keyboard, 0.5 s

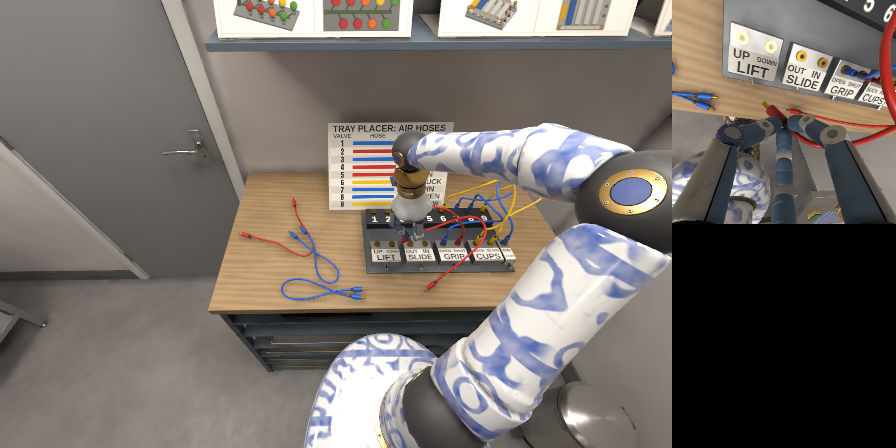R 195 553 430, 20 98 -5, 95 -20 -23, 6, tips 0 -12 147, 12 6 149, -7 4 147. Base. Head 0 50. Camera 736, 0 77 64, 100 0 0

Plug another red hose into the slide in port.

> d57 f46 w33 k2 l12 x6
